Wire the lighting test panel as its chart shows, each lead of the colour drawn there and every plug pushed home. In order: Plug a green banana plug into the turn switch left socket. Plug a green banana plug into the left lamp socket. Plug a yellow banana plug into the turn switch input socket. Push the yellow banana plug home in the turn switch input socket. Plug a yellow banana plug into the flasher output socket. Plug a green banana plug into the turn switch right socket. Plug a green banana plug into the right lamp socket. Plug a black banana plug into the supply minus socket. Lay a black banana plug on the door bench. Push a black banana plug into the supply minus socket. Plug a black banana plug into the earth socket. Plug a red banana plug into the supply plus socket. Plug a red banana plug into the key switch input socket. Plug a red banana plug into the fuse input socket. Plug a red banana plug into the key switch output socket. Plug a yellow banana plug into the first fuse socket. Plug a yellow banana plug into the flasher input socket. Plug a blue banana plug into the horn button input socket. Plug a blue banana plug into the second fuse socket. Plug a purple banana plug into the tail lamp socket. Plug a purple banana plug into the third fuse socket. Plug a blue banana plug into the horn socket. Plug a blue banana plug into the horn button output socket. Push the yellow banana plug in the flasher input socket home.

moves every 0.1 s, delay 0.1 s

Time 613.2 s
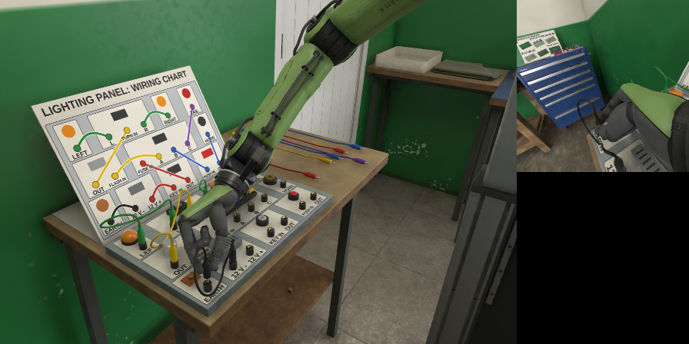C528 R479612375516569430403500478000t516537624i516559627m507545562r490543555e537535454

R500502500500501500500
R500501500
hold
hold
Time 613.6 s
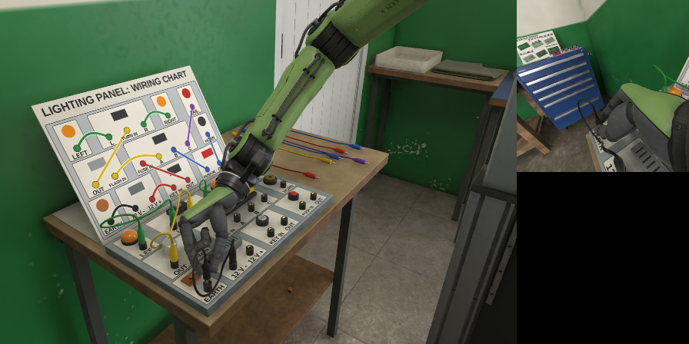C528 R478612375515569429402499479000t516537624i516559627m507545562r490543555e538536454

R500501500500501500500
R501502500
R501503500
R501503500500501500500t500516494i502481493
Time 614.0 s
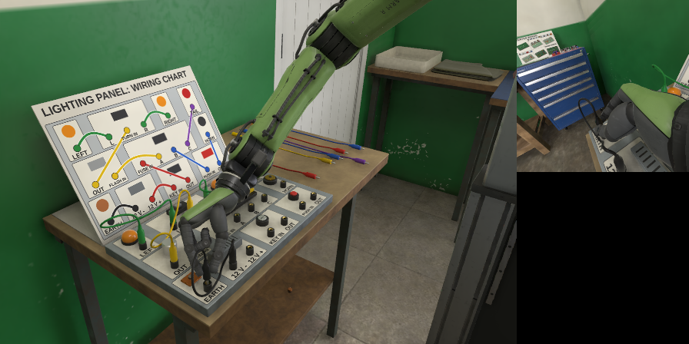C528 R478613375515569429402500479000t517537624i516559627m507545562r490543555e538536454

Rt500519493i503478492
Rt501522491i504476490
R500501500t502524490i505473488
Rt502527488i505471486
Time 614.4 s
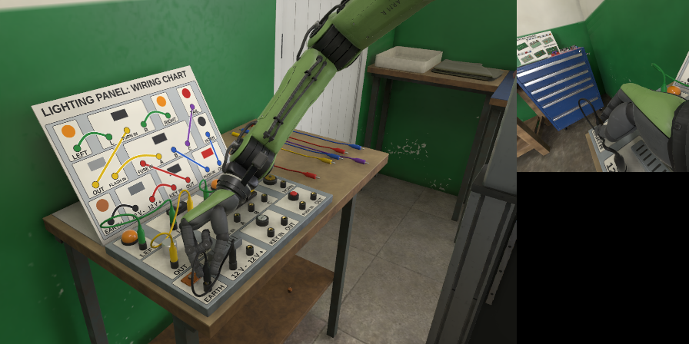C528 R479613375514569429402500480000t516537624i516559627m507545562r490543555e539537454

Rt502524490i501474488
Rt503527488i504471486
Rt504528487
Ri505470486
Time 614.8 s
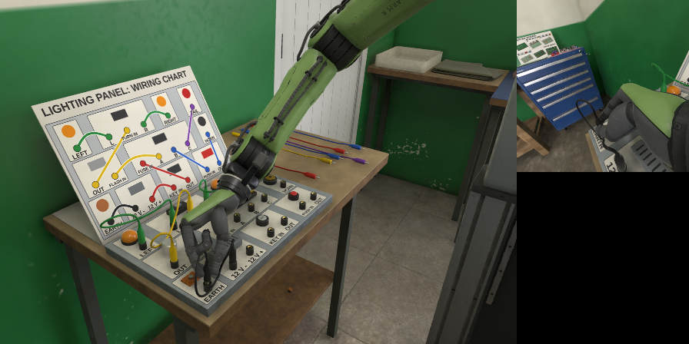C528 R479613375514569429402500480000t515537624i516558626m507545562r490543555e539537454

Rt504528488
hold
hold
R500501500500501500500
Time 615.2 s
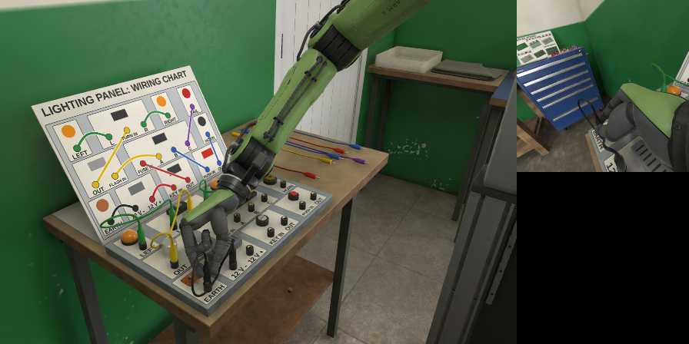C528 R479613375514569429402499480000t516538624i516559626m507545562r490543555e539537454

R500503500
R500504500
R501504501501501500500
R501505501501502500500
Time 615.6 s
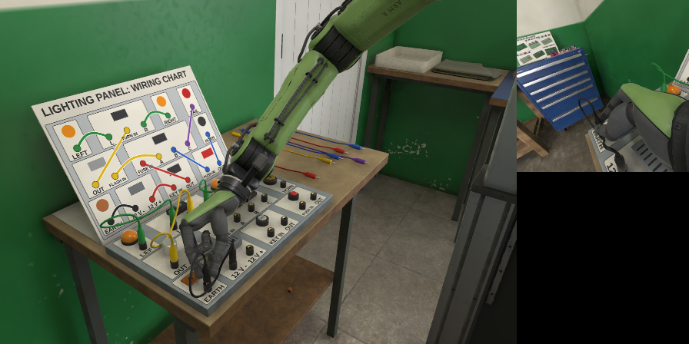C528 R478614375513568428402499481000t517538624i516559626m507545562r490543555e539538453

R501506501
R501507501
R501506501500501500500t500527487
R501505501
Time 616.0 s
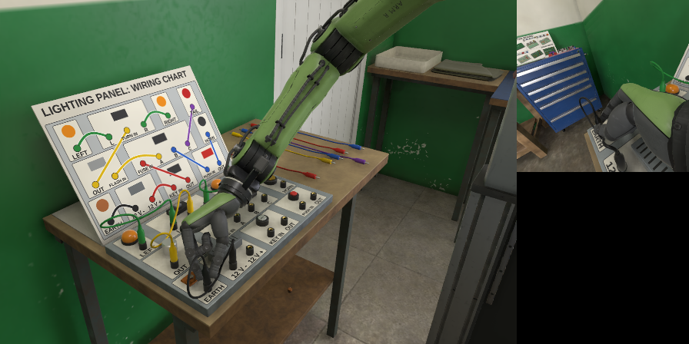C528 R478615375512569428402499483000t518538624i516559627m507545562r490543555e540540453

R501504501501501499500
R501504501
hold
hold
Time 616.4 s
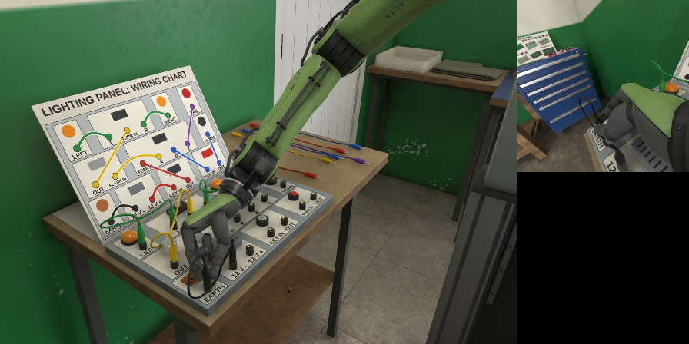C528 R478615375511568428401499483000t518538624i516559626m507545562r490543555e541540452

R501503501
R501502501
R502500501501499500500
R502499500
R502499500500499500500
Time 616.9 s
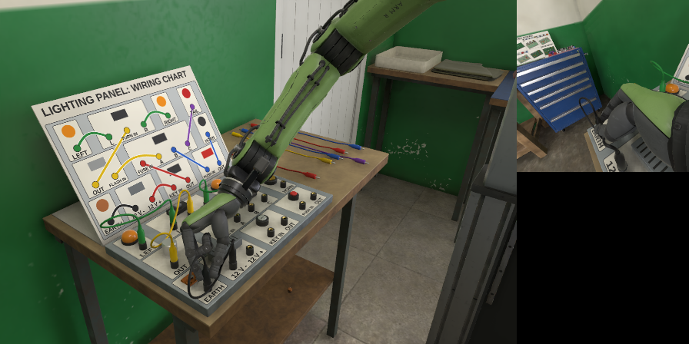C528 R478615375512569429402499482000t517538624i516559627m507545562r490543555e540539453

R501498500
hold
R501499500t501524490i505472487
Rt500515494i503480492
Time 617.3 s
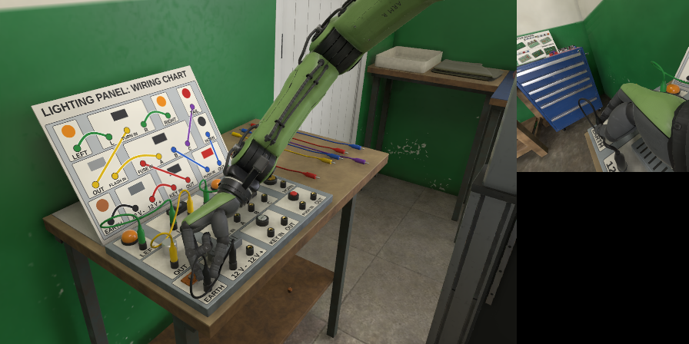C528 R479615375513569429402499482000t516538624i516559627m507545562r490543555e540539453

Rt500512496i503484494
hold
hold
R501499500500500500500t501514496i502483494
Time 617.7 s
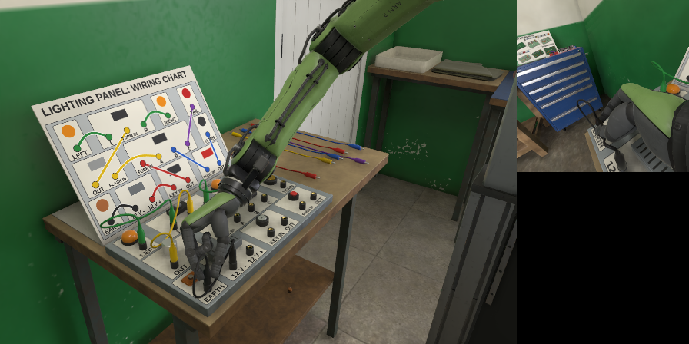C528 R479615375513569429402499482000t515537624i517559626m507545562r490543555e540539453

hold
Rt501515495i502482493
Rt502514495i503483494
Ri503483494
Rt502516494i503480493
Rt501514495i502482494m500500501r500500501
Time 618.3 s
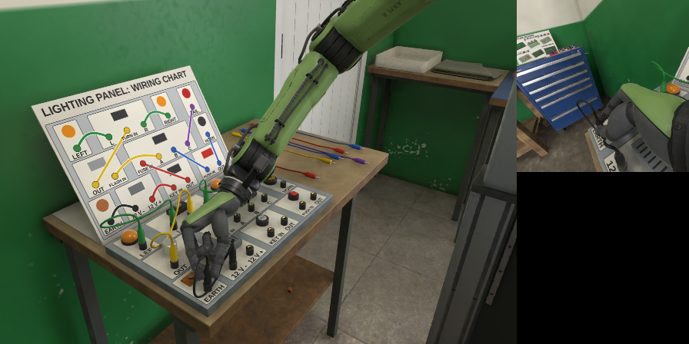C528 R479615375513569429402500482000t515537624i516559627m507545562r490543555e540538453

Rt501505498i502492497m500499505r500499505
Rt500495500i500502499m500499509r500498508
Rt500492500i499506499m500499506r500499507
Rt500491500i499506499r500499506
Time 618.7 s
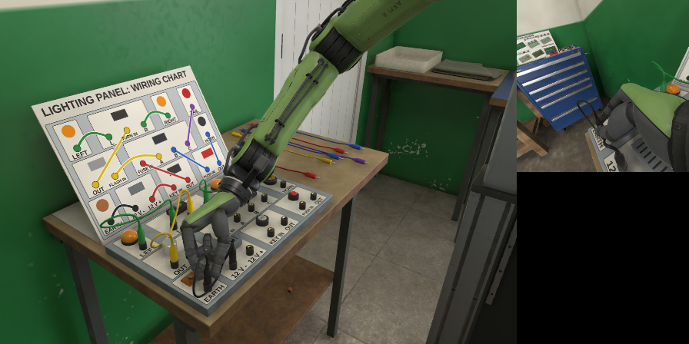C528 R479615375513569429402500482001t515536624i516560626m507544567r490542560e540538453

Rt500494500i499505499m500500502
Ri500502500r500499502
Rm499500502
Rt501500500m499500502
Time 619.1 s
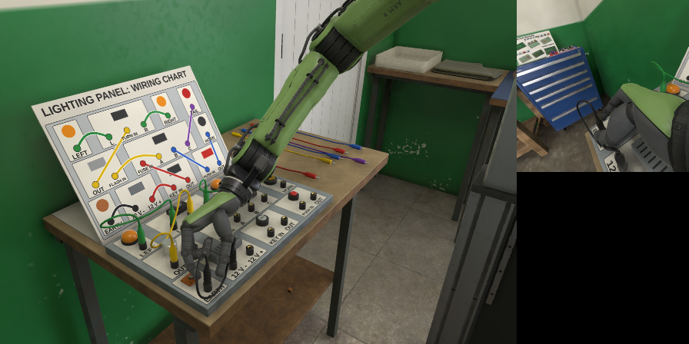C528 R479615375513569429402500482012t515528624i515566625m507544572r490540566e540538453

Ri500499500
Rm500500502
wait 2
R500498502501499500500t500500501
R499496504501498501500
R498492507502495502500
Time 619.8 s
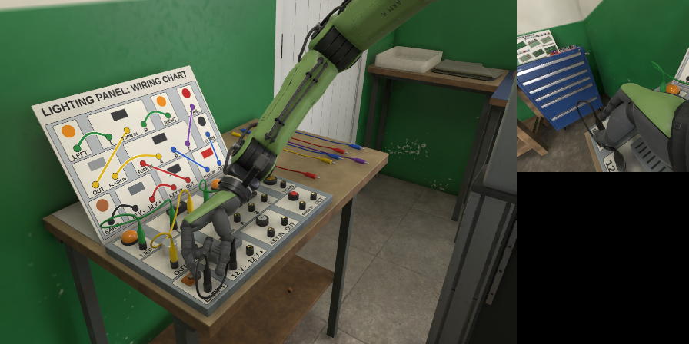C528 R479614376514569429402500481011t515528625i515565625m506543574r490540566e540538453

R498487509503491502500
R497481511503487502500
R496477510503484502500t500500499
R497474506501482502500
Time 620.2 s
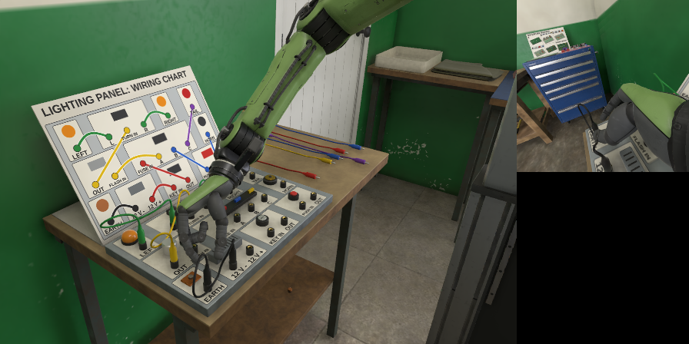C528 R478608380522573435406498466011t515528625i515565625m506543574r490540566e533529456

R498472502499482501500
R499471500496482501500
R500470499494483500500
R500474500495486500500
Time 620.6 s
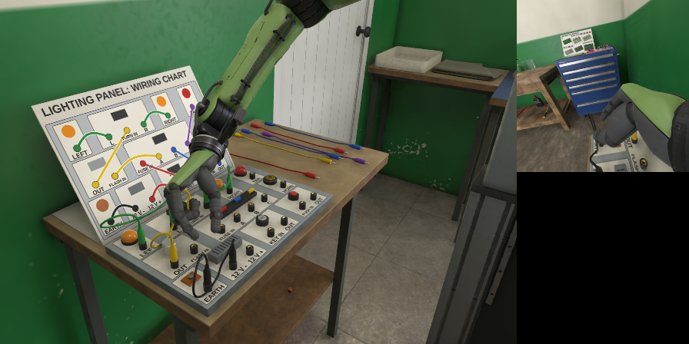C528 R478596381537571441419494442011t515528624i515565625m506543574r490540566e523517455

R500478499495489500500
R500485499496492500500
R500491500498495500500
hold
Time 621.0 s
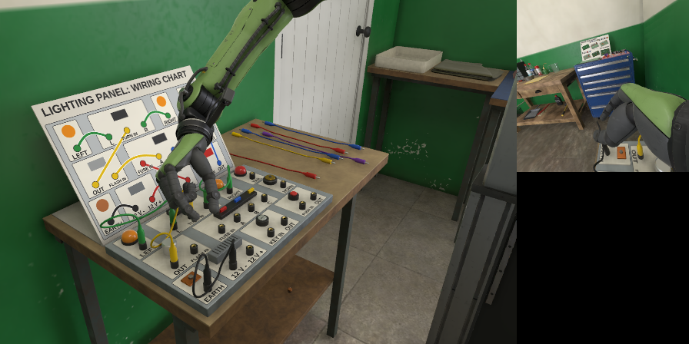C528 R479588381546568443428491431011t515528624i515565625m506543574r490540566e518511453

R501498500
hold
hold
hold
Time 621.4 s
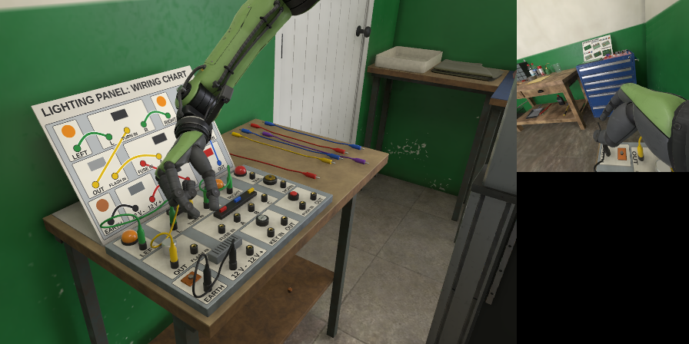C528 R479587381546568443429490431011t515528624i515565625m506543574r490540566e517511453

hold
B500500498
B500500489
B500500477
R500500501 B500500464
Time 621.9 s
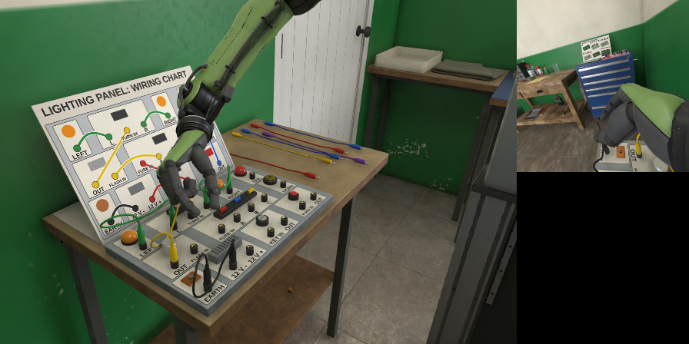C528 R479587383545568442427491432011t515528624i515565625m506543574r490540566e518511454

B500500453
B500500443
R500500501 B500500435
B500500430
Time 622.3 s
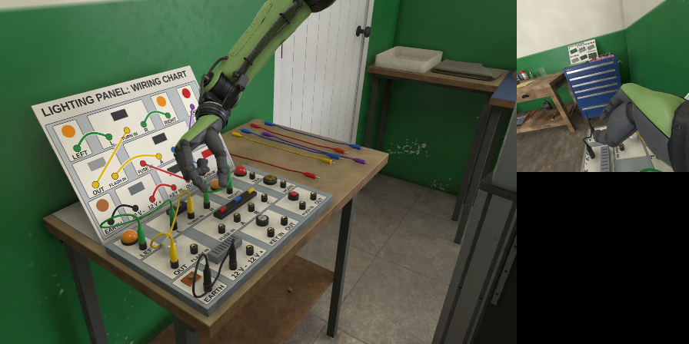C528 R481587404536568436418490444011t515528624i515565625m506543574r490540566e529511466

B500500425
B500500422
R501500500499500500500 B500500421
B500500423
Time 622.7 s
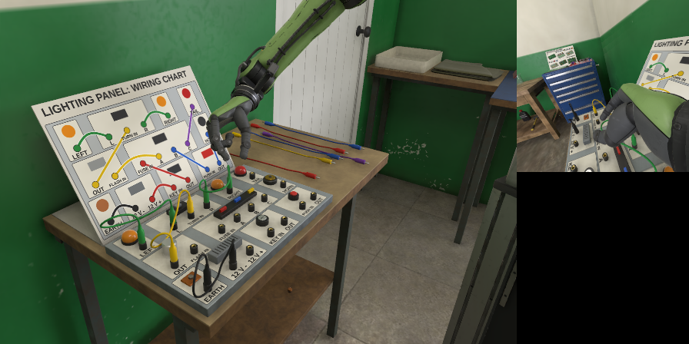C528 R489587435521568429407490463011t515528624i515565625m506543574r490540566e550511484

B500500426
B500500432
B500500440
R499500499 B500500449
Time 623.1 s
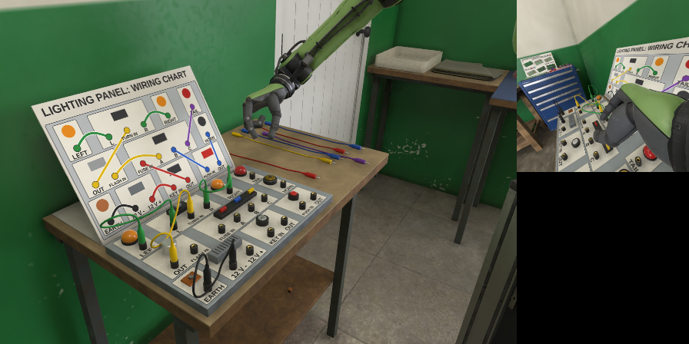C528 R504587461505567426402490484011t515528624i515565625m506543574r490540566e574511496

B500500459
B500500470
R499500499 B500500482
R499500498
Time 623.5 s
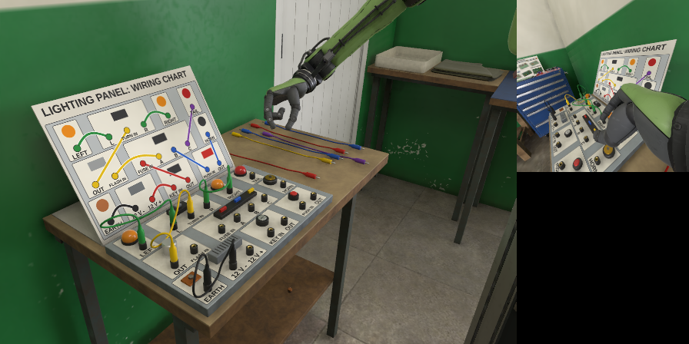C528 R514587473497567426401490495011t515528624i515565625m506543574r490540566e589511501

hold
R499500499
hold
hold
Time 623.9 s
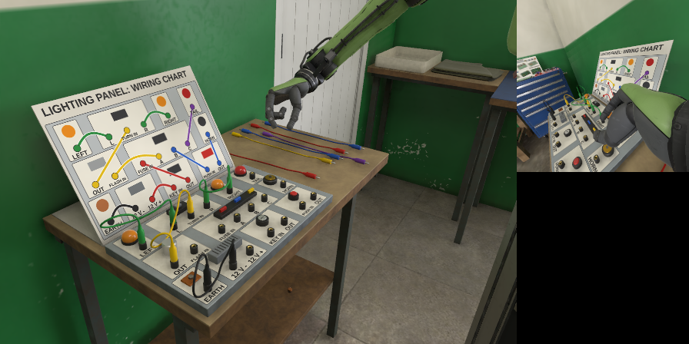C528 R514587473496567426401490496011t515528624i515565625m506543574r490540566e591511501

R499501502502501501500
R496504506504502501500
R492507511508503502500
R489509515511505503500
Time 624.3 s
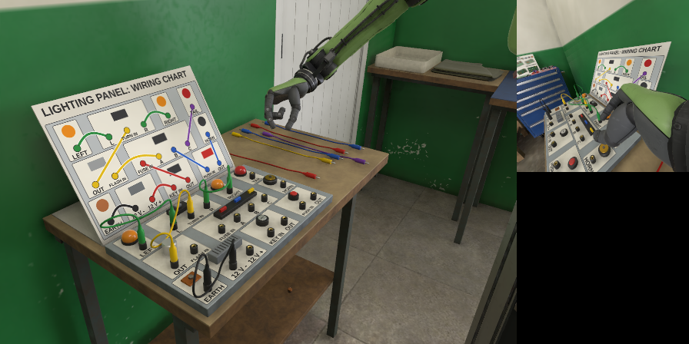C528 R513588475494570429401489497011t515528624i515565625m506543574r490540566e591511501

R487512519514506503500
R487514522516507504500
R487515524517508504500
R488514525517509503500
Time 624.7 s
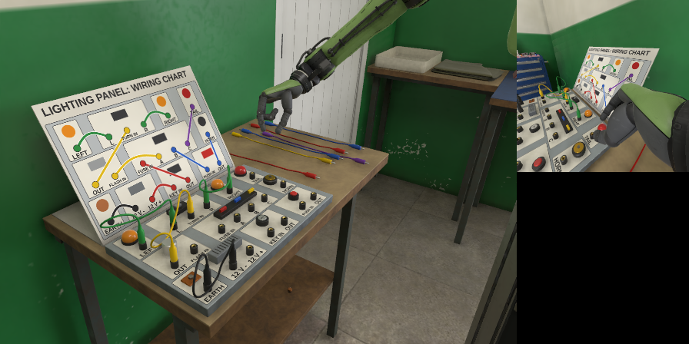C528 R507594484485583446401484503011t515528624i515565625m506543574r490540566e590512501

R489513526517510502500
R490513525517510502500
R491513524516511502500
R492513523516511501500
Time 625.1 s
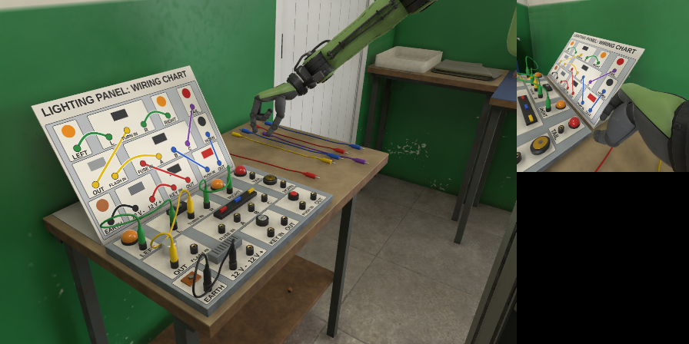C528 R502601496476593471403479513011t515528624i515565625m506543574r490540566e591515500

R494512522516512500500
R495512522515512499500
R495511521514512499500
R496510521513513498500
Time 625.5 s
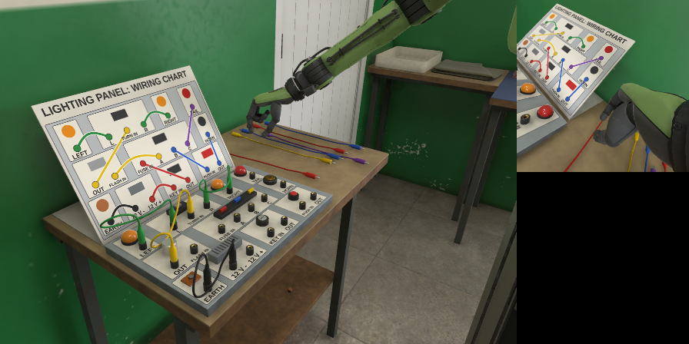C528 R499607507474596497406476524011t515528624i515565625m506543574r490540566e593521498

R497509521513514496500
R498508521512514495500
R499507520511515495500
R501506520510515494500
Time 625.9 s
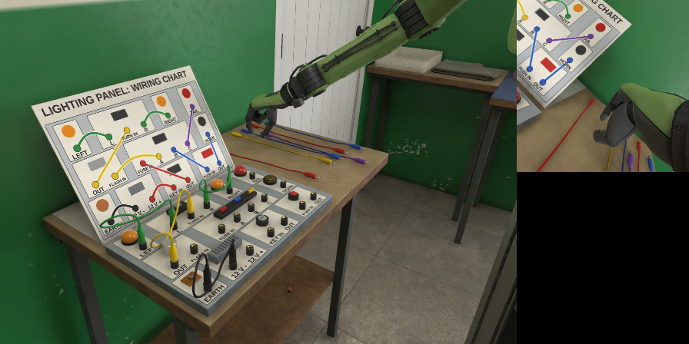C528 R498611518481596519411475539011t515528624i515565625m506543574r490540566e593529494

R502505519509515493500
R502504518508516493500
R503502517507516492500
R505501516506516492500
